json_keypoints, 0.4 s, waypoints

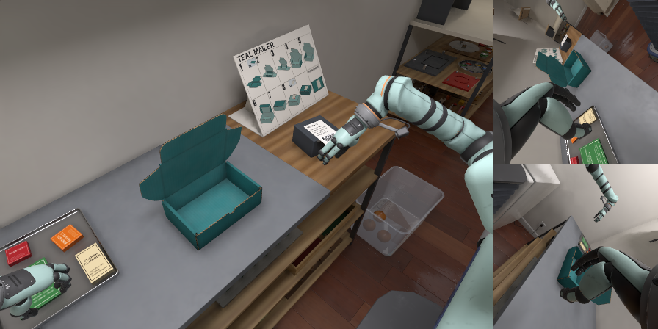R 444 -234 1044, 28 9 -96, 17 98 14, 36, tips 12 15 104, 17 64 105, 4 64 105. L 560 408 1063, 24 6 -97, -21 98 1, 36, tips 13 -15 104, 18 -64 105, 4 -63 105. Base. Camera 170 332 1575, 52 -51 -68, -70 -72 0
{"right": {"points": [410.2, -244.9, 1158.3, 439.0, -261.8, 1039.7, 448.5, -207.2, 1047.4], "thumb": [12.4, 15.1, 104.3], "index": [17.5, 63.8, 104.9], "middle": [3.7, 63.5, 104.9]}, "left": {"points": [531.7, 400.9, 1179.3, 554.2, 435.6, 1063.2, 565.8, 380.8, 1062.6], "thumb": [12.8, -14.7, 104.1], "index": [17.7, -63.8, 105.2], "middle": [3.9, -63.0, 105.1]}, "base": [0.0, 0.0, 0.000]}

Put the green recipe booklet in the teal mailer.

{"right": {"points": [407.1, -244.8, 1159.3, 436.2, -261.9, 1040.8, 445.6, -207.0, 1048.5], "thumb": [12.2, 14.9, 104.2], "index": [17.5, 63.9, 104.9], "middle": [3.7, 63.6, 104.9]}, "left": {"points": [528.8, 400.6, 1180.1, 551.8, 435.6, 1064.2, 563.6, 380.3, 1063.6], "thumb": [12.3, -14.3, 104.1], "index": [17.5, -64.5, 104.9], "middle": [3.9, -62.6, 104.7]}, "base": [43.4, 0.0, 0.000]}
